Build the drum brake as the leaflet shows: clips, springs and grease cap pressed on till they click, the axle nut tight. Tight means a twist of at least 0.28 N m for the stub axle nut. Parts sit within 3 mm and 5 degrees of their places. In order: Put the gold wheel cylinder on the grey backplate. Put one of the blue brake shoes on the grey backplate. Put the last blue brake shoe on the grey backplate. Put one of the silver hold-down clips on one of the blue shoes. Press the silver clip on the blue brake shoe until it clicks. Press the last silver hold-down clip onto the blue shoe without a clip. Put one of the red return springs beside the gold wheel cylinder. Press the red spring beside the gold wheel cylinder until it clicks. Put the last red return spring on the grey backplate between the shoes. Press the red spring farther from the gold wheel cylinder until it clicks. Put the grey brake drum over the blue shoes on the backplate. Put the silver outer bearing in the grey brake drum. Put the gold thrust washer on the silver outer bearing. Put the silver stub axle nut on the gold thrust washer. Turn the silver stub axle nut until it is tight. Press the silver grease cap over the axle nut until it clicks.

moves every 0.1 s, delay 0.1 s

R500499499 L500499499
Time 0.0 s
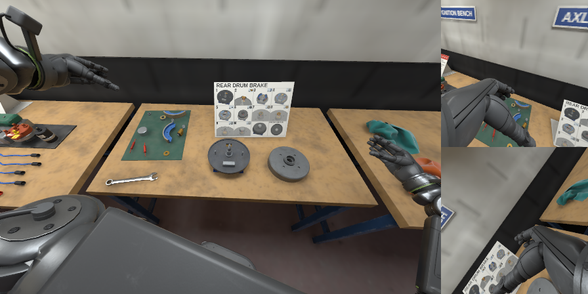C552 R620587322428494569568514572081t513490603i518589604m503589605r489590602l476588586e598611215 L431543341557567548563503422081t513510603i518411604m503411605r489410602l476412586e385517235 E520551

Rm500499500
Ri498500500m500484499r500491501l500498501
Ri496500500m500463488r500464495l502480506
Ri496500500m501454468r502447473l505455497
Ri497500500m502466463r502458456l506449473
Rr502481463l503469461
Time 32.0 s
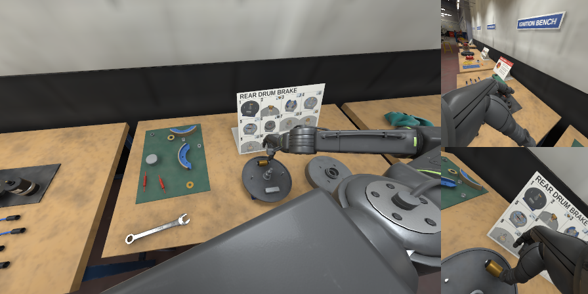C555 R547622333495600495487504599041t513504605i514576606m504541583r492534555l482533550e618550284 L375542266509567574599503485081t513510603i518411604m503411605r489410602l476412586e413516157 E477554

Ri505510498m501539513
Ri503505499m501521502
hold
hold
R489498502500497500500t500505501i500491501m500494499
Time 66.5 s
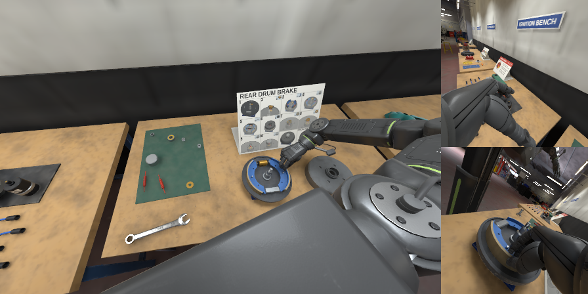C555 R569640324487597480408480465001t512532604i519546605m504546605r491536547l482535542e615554292 L375542266509567574599503485081t513510603i518411604m503411605r489410602l476412586e413516157 E477554

hold
hold
R500500500t501517493i499489495m500491495
Rt501500500i500499500m500499500
Rt500499500i500501500m500501500
Rt500499500i499502500m500502500
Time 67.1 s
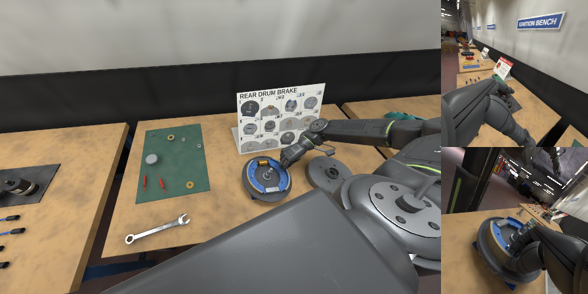C555 R569640324487597480408480465004t512530604i519547605m505547606r491536547l482535542e614554292 L375542266509567574599503485081t513510603i518411604m503411605r489410602l476412586e413516157 E477554

Rt500499499i499502499m500502499
Rt500498500i500503500m500502500
Rt500493500i500507500m500507500r500499503l500499503
Rt500494500i501505500l500499502
Rt500496500r500498506l501498505
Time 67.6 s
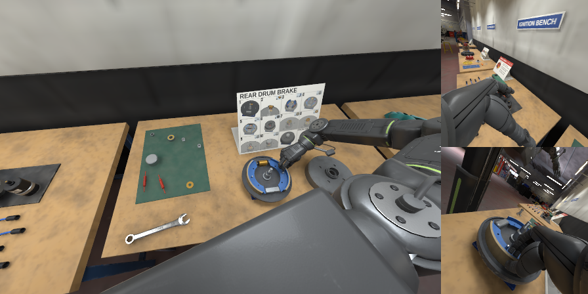C555 R569640324487597480408480465015t512526604i519553605m505552605r491535548l481535544e614554292 L375542266509567574599503485081t513510603i518411604m503411605r489410602l476412586e413516157 E477554

Ri501501500r500500503l500499502
Rr500500503l501498503
Rr500500502l501499502
hold
Rr500500502l500500501
Rl500500501
Rm501500500r500500501
Rr500499501l500501501
hold
R499498499
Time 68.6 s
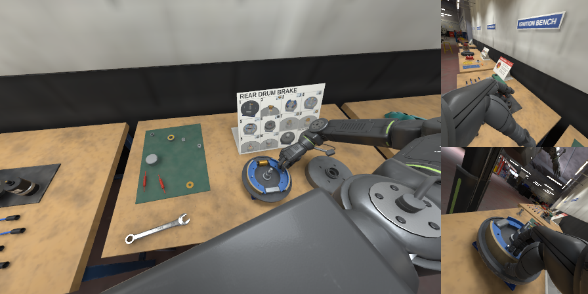C555 R569640324487597480408480465019t512523604i520555605m506555605r492534556l482533550e614554292 L375542266509567574599503485081t513510603i518411604m503411605r489410602l476412586e413516157 E477554

R500489499
R500479498
R500468498
R499462497499502501500
R500463497493510501500
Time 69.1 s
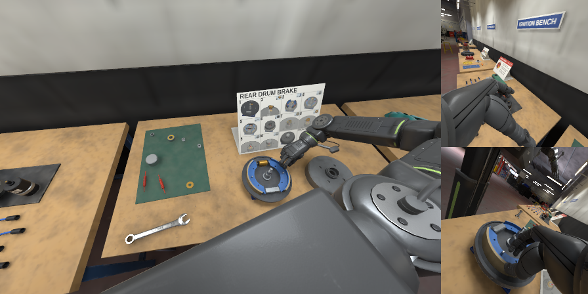C555 R569633324487597480408480465019t512523604i520555605m506555605r492533556l482533550e616553289 L375542266509567574599503485081t513510603i518411604m503411605r489410602l476412586e413516157 E477554

R500466496488519502500
R500470496484526502500e508498475
R500472495482529502500e509499472
R501473494481530503500
R501473493481530503500
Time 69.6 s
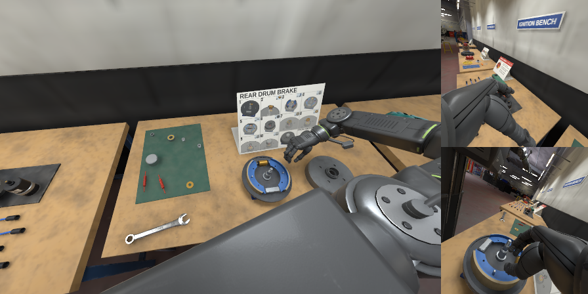C555 R569620322477592469403475497019t512523604i520555605m506555605r492533556l482533550e620551279 L375542266509567574599503485081t513510603i518411604m503411605r489410602l476412586e413516157 E477554

R500473493481530503500
R500473493481530503500
R500473493481530503500
R501473493481530502500
R501475492481531502500
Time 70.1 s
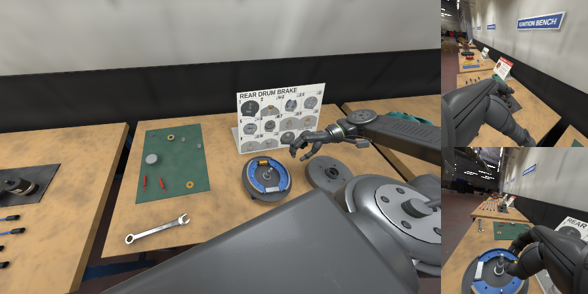C555 R569608319458581459413477544019t512523604i520555605m506555605r492533556l482533550e623549266 L375542266509567574599503485081t513510603i518411604m503411605r489410602l476412586e413516157 E477554

R501478490481531502500e500490461
R500487486482530503500e499495456
R499497482482530503500e497502453
R498506480484527503500e495505456
R498510480486523502500e494504463
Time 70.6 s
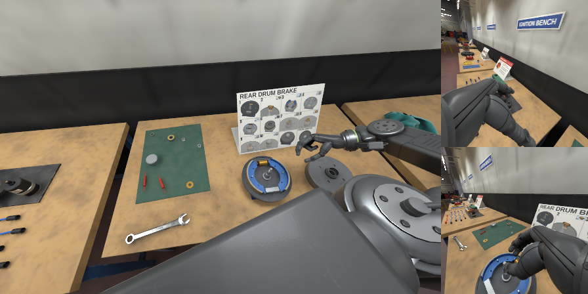C555 R568603314439569462440491580019t512523604i520555605m506555605r492533556l482533550e623546249 L375542266509567574599503485081t513510603i518411604m503411605r489410602l476412586e413516157 E477554

R499509486490516501500e495501477
R499504493
hold
hold
hold
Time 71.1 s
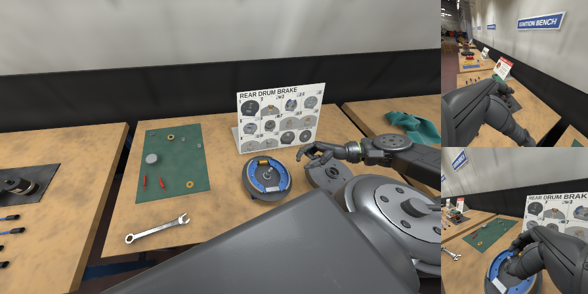C555 R568604310431564466456500590019t512523604i520555605m506555605r492533556l482533550e621546239 L375541266509567574599503485081t513510603i518411604m503411605r489410602l476412586e413516158 E477554

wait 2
B500499500
B498493501
B493481502
B489467504
B486456506
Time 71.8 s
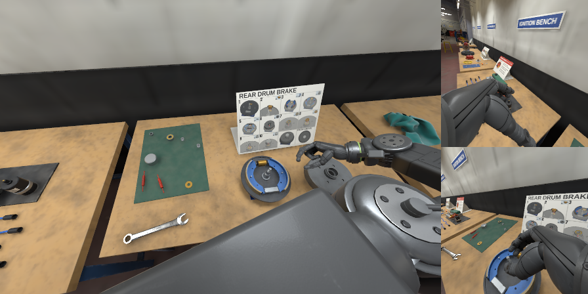C555 R568604310432565466456500590019t512523604i520555605m506555605r492533556l482533550e623546239 L375542266509567574599503485081t513510603i518411604m503411605r489410602l476412586e416516158 E477554

B483448506
B481444506
B482445507
B483449507
B486456505
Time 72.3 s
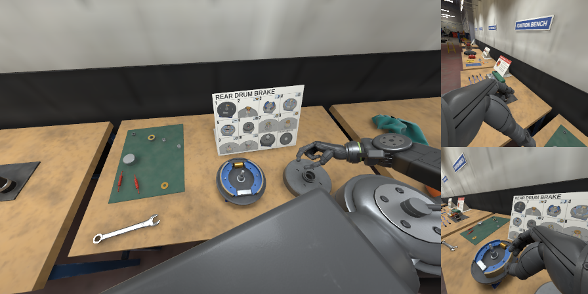C555 R567604310431564466456500590019t512523604i520555605m506555605r492533556l482533550e620546239 L375541266509567574599504485081t513510603i518411604m503411605r489410602l476412586e412516157 E477554

B489467504
B493480502
hold
hold
hold
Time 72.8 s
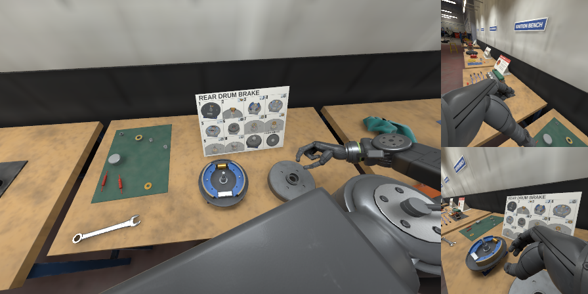C555 R567604310431564466456500590019t512523604i520555605m506555605r492533556l482533550e619546239 L374541266508567574599504485081t513510603i518411604m503411605r489410602l476412586e411516157 E477554

hold
hold
hold
hold
hold
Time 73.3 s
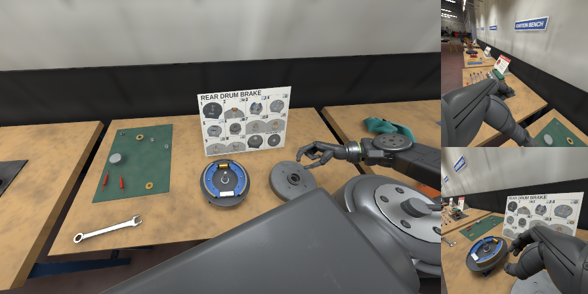C555 R568604310431564466456500590019t512523604i520555605m506555605r492533556l482533550e621546239 L375541266509567574599503485081t513510603i518411604m503411605r489410602l476412586e413516157 E477554

hold
hold
hold
hold
E504500
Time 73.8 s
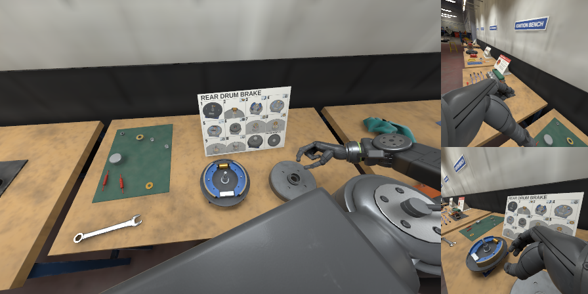C555 R568604310431564466456500590019t512523604i520555605m506555605r492533556l482533550e621546239 L375541266509567574599503485081t513510603i518411604m503411605r489410602l476412586e413516158 E477554

E523500
E550500
E571500
E573500
E552500
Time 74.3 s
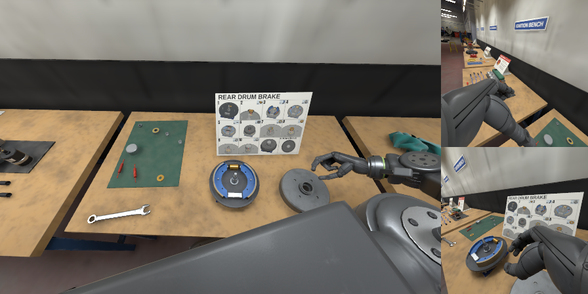C555 R580604298427564478471500596019t512523604i520555605m506555605r492533556l482533550e620546219 L382541286521567572595503469081t513510603i518411604m503411605r489410602l476412586e402516173 E487554

hold
hold
hold
hold
hold
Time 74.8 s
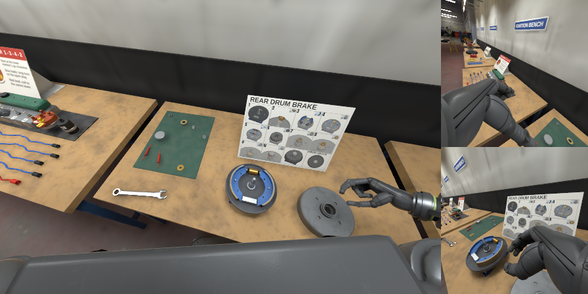C555 R590604282424564491489500599019t512523604i520555605m506555605r492533556l482533550e616546198 L394541307533567567588503453081t513510603i518411604m503411605r489410602l476412586e393516191 E497554

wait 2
Li499500500m500504500r500501500
Li498500500m500524497r500515501l500505502
Li496500500m501545480r500540492l502528506
Li496500500m501544466r502552467l506550491
Lm501526463r502537454l506547467
Lr502515468l502524462
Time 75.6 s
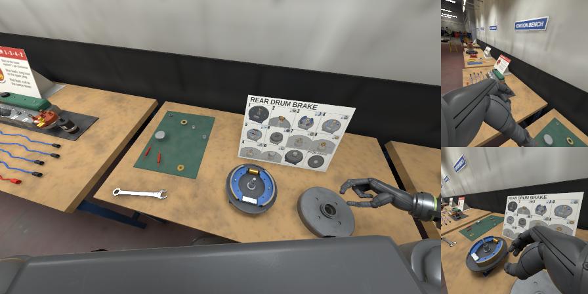C555 R590604282424564491489500599019t512523604i520555605m506555605r492533556l482533550e616546198 L394541307533567567588503453063t513510603i514411604m504459579r491461581l481454585e393516191 E497554

Ll501504476
Lm500500497r500500498l501499491
Lm500500499r500499496l500500496
L499500502
L496501505501500499500l500500499
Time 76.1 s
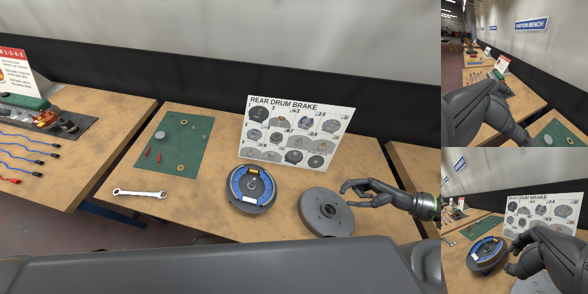C555 R590604282424564491489500599019t512523604i520555605m506555605r492533556l482533550e616546198 L394541307533567567588503453060t513511603i513412604m505463563r492466557l482467551e393516191 E497554

L492502511501500498500e488508509
L487505518502500496500e480514516
L482508525502500495500e473520523
L478513534503500494500e468526531
L475520542502500493500e465531540
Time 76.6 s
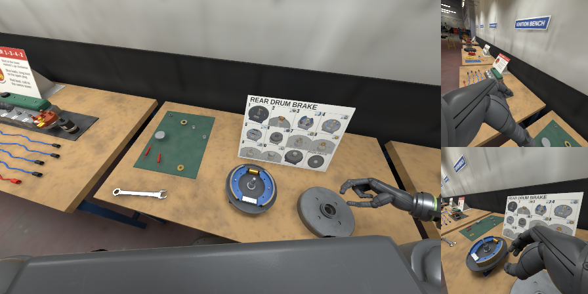C555 R590604282424564491489500599019t512523604i520555605m506555605r492533556l482533550e616546198 L389543313537564568588500452060t513511603i513412604m505463563r492466556l482467550e387519196 E497554

L475529551502500493500e464537550
L478540559500500492500e465543558
L483551566499499492500e469548567
L492562573497499493500e476550578
L504572578495500495500
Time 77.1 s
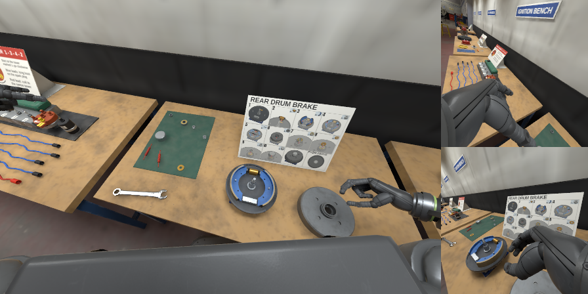C555 R590604282424564491489500599019t512523604i520555605m506555605r492533556l482533550e616546198 L381557335544559568587491452060t513511603i513412604m505463563r492466556l482467550e374535216 E497554

L518581580493501497500
L532587580491502498500e507557593
L548590577490503501500e519554592
L562589573490505504500e531549591
L575585566491506507500e541545585
